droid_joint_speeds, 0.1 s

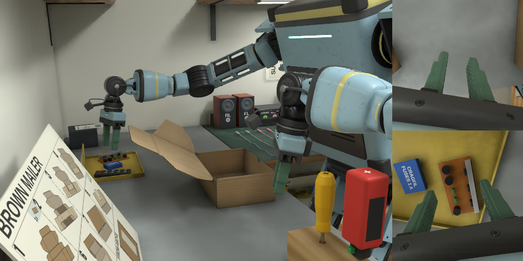R joints 71 42 -38 55 -123 84 -17, 602 -474 883, 17 5 -98, 30 -96 0, 61. L joints 79 52 -81 138 61 -88 56, 333 175 923, 16 -9 -98, -47 -88 0, 27. Torso joints 478. Base. Camera 753 798 1230, -34 -91 -24, -93 36 -3

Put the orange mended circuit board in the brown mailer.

[-0.02, -0.04, -0.02, -0.11, -0.01, -0.09, -0.05, 0.45, 0.00, 0.00, 0.00, 0.00, 0.00, 0.00, 0.00, 0.75, 0.000, 0.000, 0.000, 0.00]
